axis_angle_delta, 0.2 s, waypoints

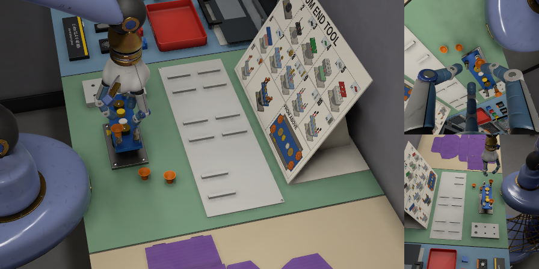R 327 38 182, -6 9 -99, -43 89 10, 38, tips 0 -27 147, 24 13 147, -23 13 147. Base. Camera 162 -987 1092, 22 69 -69, 95 -31 0

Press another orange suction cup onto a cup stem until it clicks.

position: 1.3 -1.5 -2.2; rotation: -0.05 0.91 -0.42 0.8; gripper: 3.8; thumb: 0.0 0.0 0.0; index: 0.0 0.0 0.0; middle: 0.0 0.0 0.0
base: 0.0 0.0 0.0
